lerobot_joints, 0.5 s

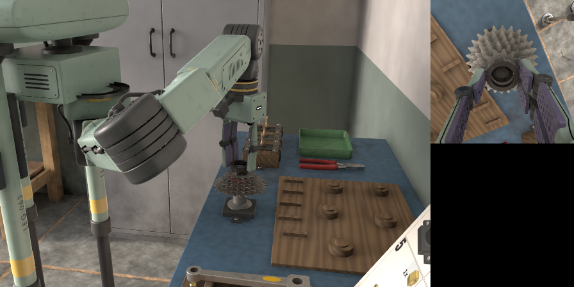R joints 52 104 -59 133 -58 101 -161, 503 97 114, 0 0 -100, -94 35 0, 42. Torso joints 573. Base. Camera 733 -738 459, -31 89 -34, 95 32 0
{"j1.pos": 52.0, "j2.pos": 104.4, "j3.pos": -59.0, "j4.pos": 132.9, "j5.pos": -57.9, "j6.pos": 101.1, "j7.pos": -161.1, "grip.pos": 35, "t1.pos": 572.8, "forward.pos": 0.0, "left.pos": 0.0, "turn_left.pos": 0.0}

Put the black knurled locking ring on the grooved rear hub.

{"j1.pos": 52.1, "j2.pos": 104.1, "j3.pos": -59.3, "j4.pos": 133.2, "j5.pos": -58.3, "j6.pos": 101.0, "j7.pos": -161.1, "grip.pos": 27, "t1.pos": 572.8, "forward.pos": -0.1, "left.pos": -0.1, "turn_left.pos": 0.0}
